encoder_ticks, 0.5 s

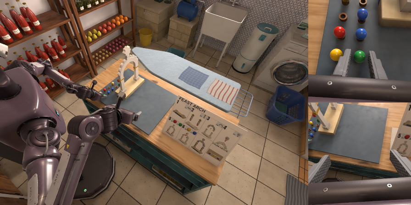R joints 59 104 -21 138 -61 25 -67, 412 -253 372, 58 41 -71, 57 -82 0, 110. L joints 24 54 -70 131 9 -87 -97, 417 166 41, 61 20 -77, 31 -95 0, 31. Torso joints 780. Base. Camera 253 -610 968, 39 44 -81, 80 -60 6
2722,3236,1808,3613,1349,2335,1282,110,2319,2665,1256,3539,2146,1062,950,31,780,0,0,2048

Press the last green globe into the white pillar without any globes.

2722,3236,1808,3613,1350,2335,1282,110,2322,2664,1252,3534,2144,1066,953,0,780,0,0,2048
